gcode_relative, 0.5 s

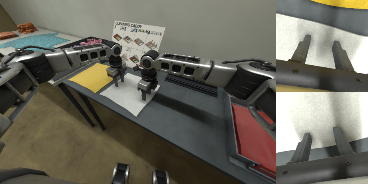R 469 13 838, 1 1 -100, 90 -44 0, 44. L 555 191 837, 0 0 -100, 90 -44 0, 44. Base. Head 8 46. Camera 120 11 1221, 69 10 -72, 14 -99 0

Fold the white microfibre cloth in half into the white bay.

T1 G91 G1 X0.0 Y0.1 Z-5.6 A0.0 B0.2 C0.0 S44.0
T2 G91 G1 X0.1 Y-0.2 Z-3.2
